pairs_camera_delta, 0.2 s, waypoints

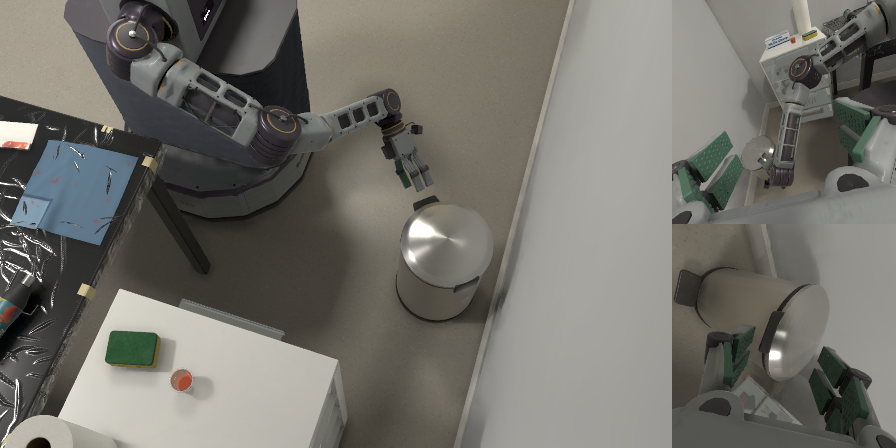R 220 -113 1901, 43 87 26, 28 15 -95, 78. L 9 -563 1582, -11 99 2, -98 -11 18, 112. Camera 2119, -4 -40 -92

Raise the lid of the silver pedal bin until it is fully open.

R: position x=+8 y=+15 z=+7 | L: position x=+0 y=+0 z=+0 rotation rx=+0.0 ry=+0.1 rz=+0.0
